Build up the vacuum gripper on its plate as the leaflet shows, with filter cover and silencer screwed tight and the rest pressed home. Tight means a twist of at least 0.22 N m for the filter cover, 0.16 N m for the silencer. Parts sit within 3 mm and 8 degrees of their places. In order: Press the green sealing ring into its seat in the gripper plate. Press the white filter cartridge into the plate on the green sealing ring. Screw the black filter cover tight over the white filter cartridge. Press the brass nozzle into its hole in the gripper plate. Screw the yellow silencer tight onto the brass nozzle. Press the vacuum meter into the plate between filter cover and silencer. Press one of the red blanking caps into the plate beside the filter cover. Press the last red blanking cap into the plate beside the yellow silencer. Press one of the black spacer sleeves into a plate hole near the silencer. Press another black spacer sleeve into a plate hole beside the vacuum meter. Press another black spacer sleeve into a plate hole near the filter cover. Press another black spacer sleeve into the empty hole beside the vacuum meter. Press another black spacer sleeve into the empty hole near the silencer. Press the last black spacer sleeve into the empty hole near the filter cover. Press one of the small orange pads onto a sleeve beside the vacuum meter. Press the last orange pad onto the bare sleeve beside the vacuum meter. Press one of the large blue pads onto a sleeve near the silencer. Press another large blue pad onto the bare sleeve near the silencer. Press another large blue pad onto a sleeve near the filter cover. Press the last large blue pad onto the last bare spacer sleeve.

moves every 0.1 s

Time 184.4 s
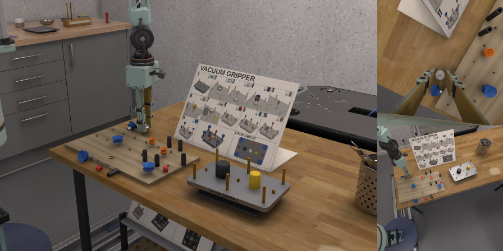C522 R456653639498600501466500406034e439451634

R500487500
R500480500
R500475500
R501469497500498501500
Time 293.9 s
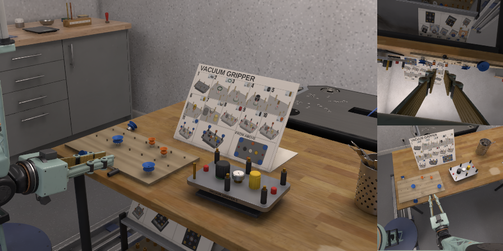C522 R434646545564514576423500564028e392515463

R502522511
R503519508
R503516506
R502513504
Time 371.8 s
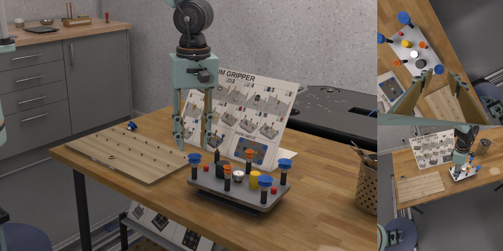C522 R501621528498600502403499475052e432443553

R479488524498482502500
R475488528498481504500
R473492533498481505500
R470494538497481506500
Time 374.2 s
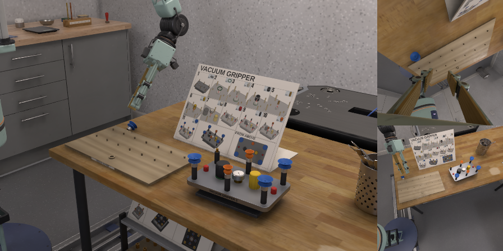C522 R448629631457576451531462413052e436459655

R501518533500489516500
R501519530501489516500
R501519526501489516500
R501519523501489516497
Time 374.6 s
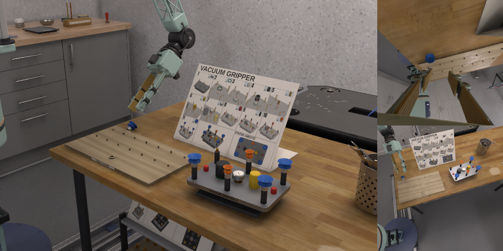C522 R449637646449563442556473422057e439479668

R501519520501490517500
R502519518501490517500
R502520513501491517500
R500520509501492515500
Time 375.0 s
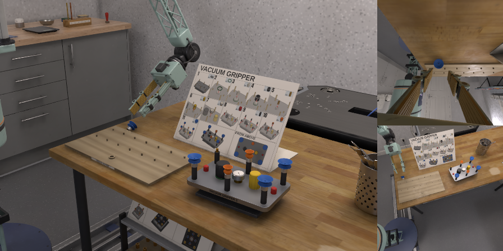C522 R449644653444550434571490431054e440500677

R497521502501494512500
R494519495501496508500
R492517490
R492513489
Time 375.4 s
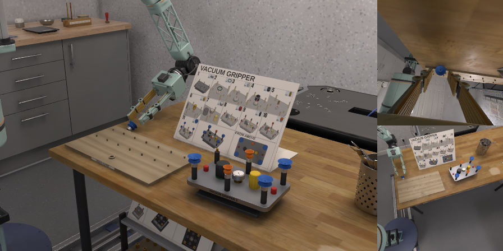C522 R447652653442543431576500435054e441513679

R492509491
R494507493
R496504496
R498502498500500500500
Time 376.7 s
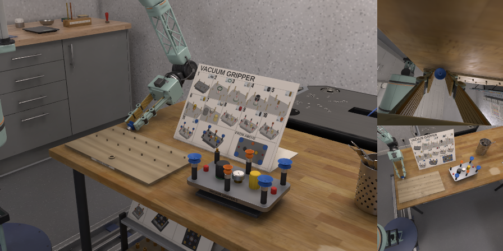C522 R444655649442544431576500435038e442513678

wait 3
R501498500
R501495500
R501491500
R501487500500500499500
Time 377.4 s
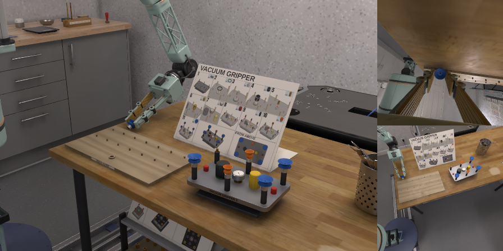C522 R444653649442544431576500435038e442512678

R501482500500501497500
R502478499500503495500
R502474496500505490500
R502471493500507487500
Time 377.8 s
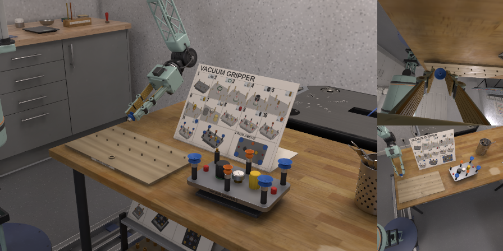C522 R445643648444550434573491432038e441499676

R502469489501509484500
R503471485501510483500
R503473479502510483500
R503476473502510484500
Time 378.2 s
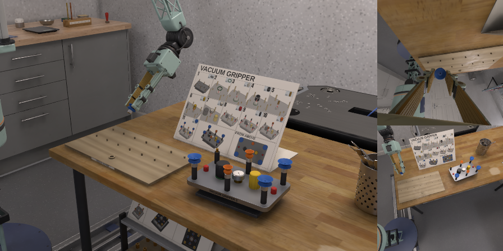C522 R446632641450564442559477423038e438475667

R504478467502511484500
R506480462502511484500
R507481459502511484500
R509482459503512485500
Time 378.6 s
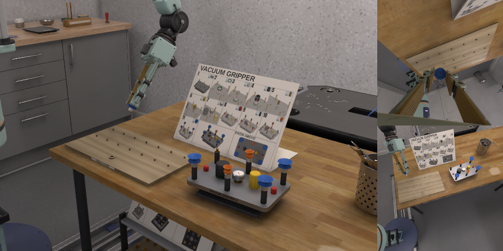C522 R448624625457577452539468414038e435454650

R513484461503512485500
R517485462502513486500
R521487462502513486500
R526488462502513487500
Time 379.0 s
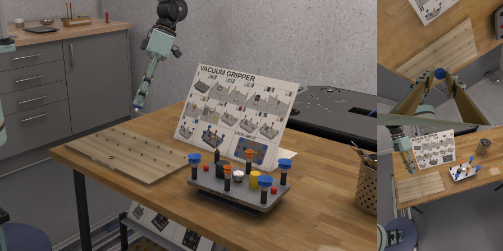C522 R456618609465587464515467407038e432439630

R529489460503514487500
R532490460503514487500
R534491458503515487500
R536491459503515488500
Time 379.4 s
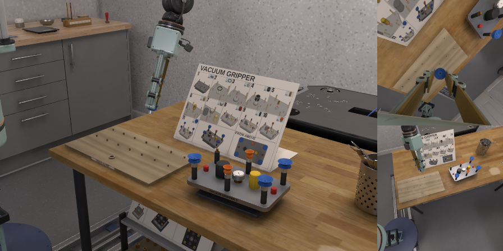C522 R470614593474593475489472405038e431433611

R537493459503515488500
R539496460503516489500
R541498461503516489500
R543500463503516489500
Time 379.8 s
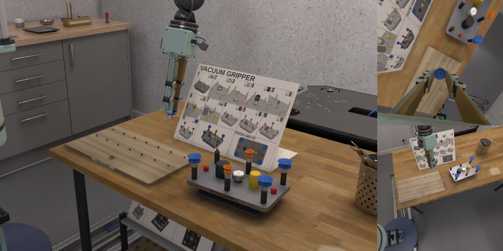C522 R487613576482597486464480409038e432433594

R544502464504516490500
R545503464504516490500
R545506465504516491500
R543507468504517491500
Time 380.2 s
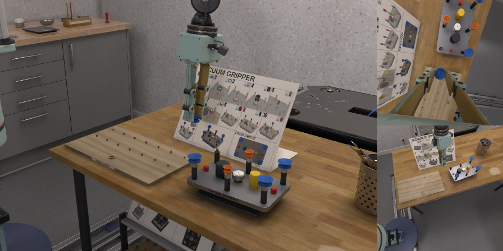C522 R505614562490599495441490420038e435439580

R539511471504517492500
R534514474503516493500
R527518480502513494500
R520520487502510495500
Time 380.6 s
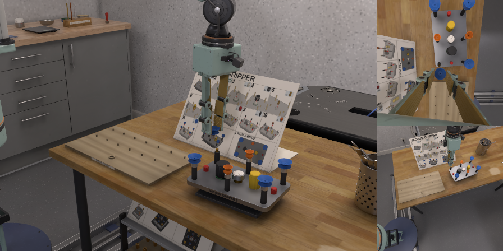C522 R518620552495600501425498434038e439449570

R511518493
R505515497500502497500
R501510501
R500506501
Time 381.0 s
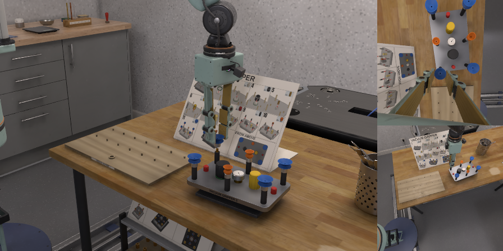C522 R520625551499600502422500437038e442453567

hold
hold
R500501501
hold
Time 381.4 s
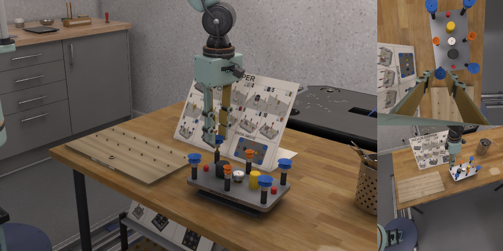C522 R520626551499600502423500437038e442453568

hold
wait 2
R500500499
R500501499500500501500
R500502499
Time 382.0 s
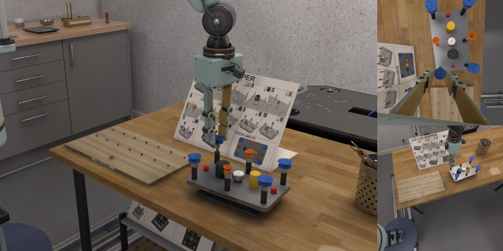C522 R520626551499600502423500437038e442454567

R500503500
R500503500
R500503500
R500503500
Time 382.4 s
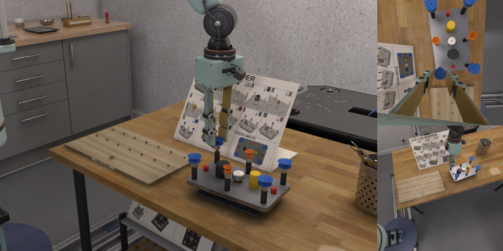C522 R520627551498600502423500437038e442455567

R500503500
R500504500
R500504500
R500503500
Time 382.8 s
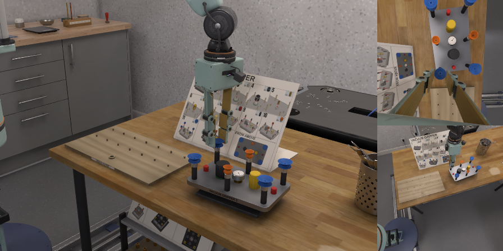C522 R520628551498600502423500437038e443456567

R500502500
R500502500
R500502500
R500503500
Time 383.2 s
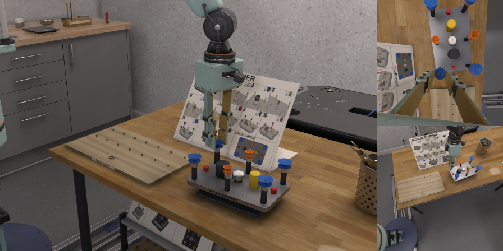C522 R520629551498600502423500437038e443456567

R500503499
R500504499
hold
R500505500
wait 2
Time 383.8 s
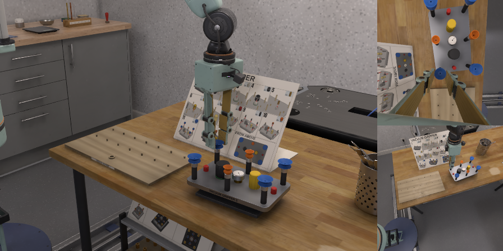C522 R520629551498600502423500437038e443457567

R500503499
R500501499
R500499499
R500498499
hold
hold
R500499499500500500500
R500500499500500500514
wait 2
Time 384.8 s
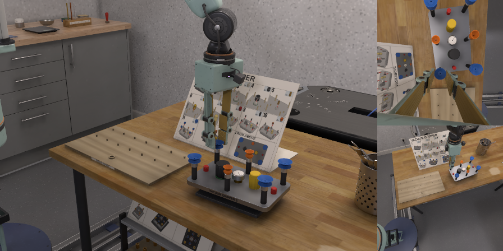C522 R520629551498600502423500437043e443457567

hold
hold
R500498501
R500495501
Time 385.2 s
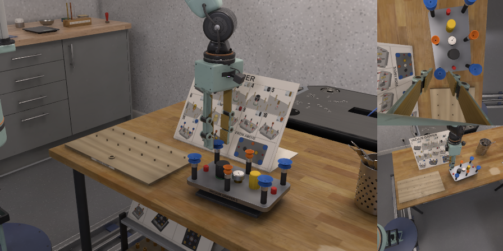C522 R520629550498600502423500437052e443456567

R501490500
R501487499
R500486500
R499487500
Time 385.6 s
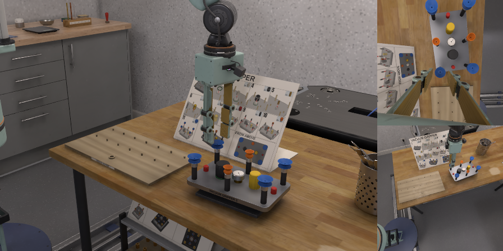C522 R520624550498600502423500437052e441453567

R499492500
R500497500
hold
hold
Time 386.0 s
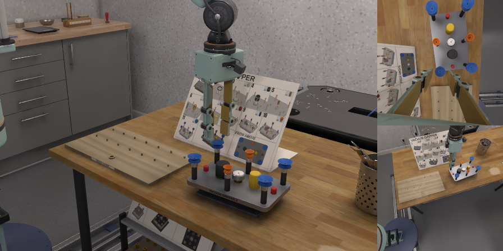C522 R520622550498600502423500437052e441452568

R499496500500500500503
R497491501500500500512
R492483501
R487477502500500500520
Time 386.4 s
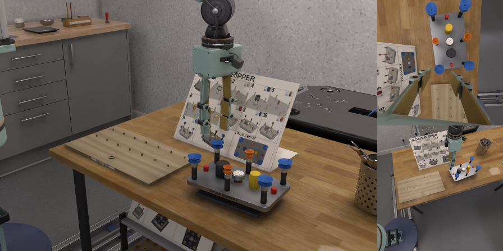C522 R518618551498600502423500437069e439448568

R480473503
R472472506501500501527
R465473507
R461473507500500501531
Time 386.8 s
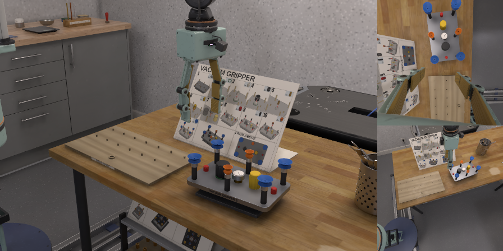C522 R506606553500600502423501437109e430435569

R459473507
R460474507500500502527
R462476506
R465478506501500503512
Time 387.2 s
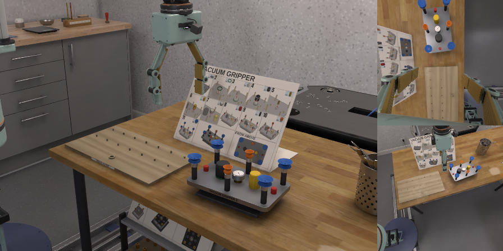C522 R490596556500600502423501437148e418420572

R472483505
R482489503
R492496501
R498499500
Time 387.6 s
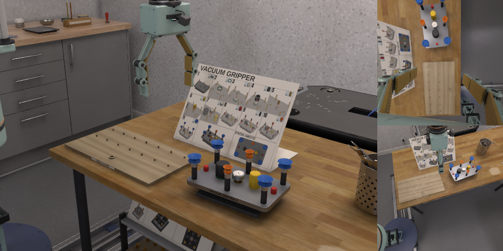C522 R483591557499600502423501437149e412413573

hold
hold
hold
hold
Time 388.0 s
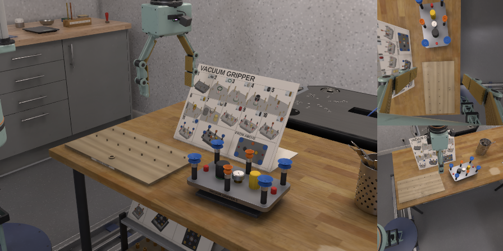C522 R483592557498600502423500437149e412414572

hold
hold
hold
hold
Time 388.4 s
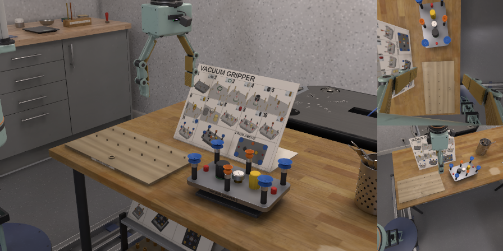C522 R483592557498600502423500437149e412414572

hold
hold
hold
hold
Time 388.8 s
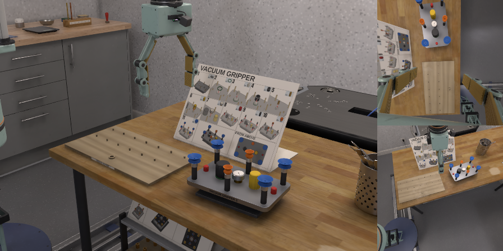C522 R483592557498600502423500437149e412414572

done
